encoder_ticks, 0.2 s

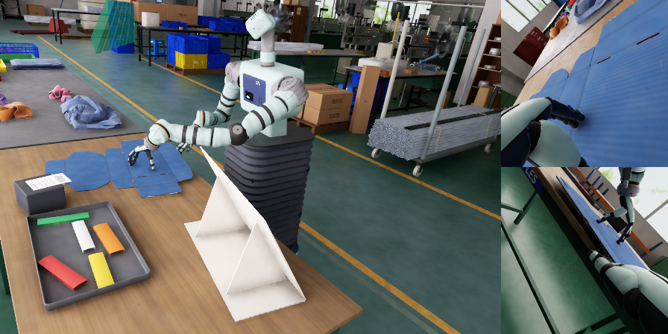R joints 0 30 -29 129 27 -71 39, 368 -134 766, 16 8 -98, 90 41 17, 23, tips 47 87 63, 23 118 85, 3 127 87. L joints 64 14 -34 51 75 -67 -6, 636 11 814, 1 -1 -100, -60 80 -2, 81, tips 13 11 103, 18 -89 104, 3 -90 105. Torso joints 230. Base. Camera 1076 1373 1462, -54 -74 -40, -83 55 10
2048,2389,1715,3521,2358,1240,2494,23,47,87,63,23,118,85,3,127,87,2779,2210,1656,2629,2899,1286,1978,81,13,11,103,18,-89,104,3,-90,105,230,0,0,2048

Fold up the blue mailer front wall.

2064,2382,1722,3541,2383,1195,2508,24,47,87,62,23,120,82,4,130,85,2779,2209,1656,2624,2900,1289,1973,81,13,10,103,18,-89,104,3,-90,105,230,0,0,2048
